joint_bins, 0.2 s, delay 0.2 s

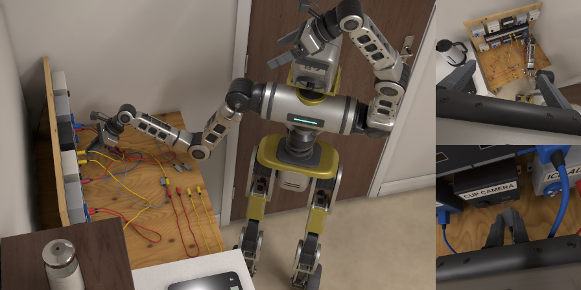R joints 2 22 85 94 17 -76 -23, 151 -742 60, 34 -59 -73, -87 -49 0, 16. L joints 155 1 -85 37 -22 93 -25, 273 -103 735, 4 -75 -67, -99 6 -12, 110. Torso joints 473. Base. Camera 1516 1 1646, -69 -14 -71, -24 97 5

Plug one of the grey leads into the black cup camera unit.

129 132 127 122 127 130 128 1 128 128 128 128 128 128 128 255 128 128 128 128
